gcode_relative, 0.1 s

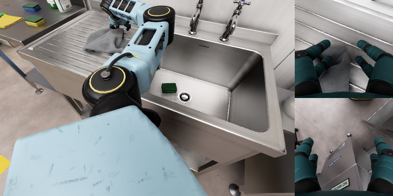R 418 -242 1033, 0 0 -100, 0 100 0, 112, tips 19 -66 131, 19 66 131, -19 66 131, -19 -66 131. L 210 875 932, 26 65 -72, 93 -36 0, 50, tips 19 33 131, 19 -33 131, -19 -33 131, -19 33 131. Camera 78 71 1300, 20 56 -80, 94 -34 0

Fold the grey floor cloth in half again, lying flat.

T2 G91 G1 X-1.0 Y-0.6 Z-0.1 A0.0 B0.0 C0.0 S47.6
T2 M100 (thumb) 0.0 -2.4 0.0
T2 M100 (index) 0.0 2.5 0.0
T2 M100 (middle) 0.0 2.0 0.2
T2 M100 (ring) 0.0 -2.7 -0.2
